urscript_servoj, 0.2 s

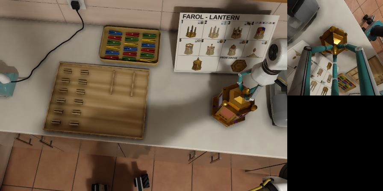R joints 73 86 -56 77 -94 107 77, 420 -613 1128, -1 2 -100, -6 100 2, 16, tips 0 -15 198, 12 4 198, -14 7 198. Torso joints 438. Base. Camera 124 -166 2041, 36 -6 -93, -17 -99 0
servoj([1.2729, 1.5025, -0.9772, 1.3463, -1.6481, 1.8614, 1.3415])
rq_move(232)
set_thumb([0.000, -0.015, 0.198])
set_index([0.012, 0.004, 0.198])
set_middle([-0.014, 0.007, 0.198])
set_torso([0.438])
set_base([0.000, 0.000, 0.0000])

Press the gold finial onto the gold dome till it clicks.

servoj([1.2657, 1.5066, -0.9814, 1.3496, -1.6434, 1.8512, 1.3417])
rq_move(223)
set_thumb([-0.001, 0.008, 0.189])
set_index([-0.018, -0.012, 0.183])
set_middle([0.017, -0.013, 0.182])
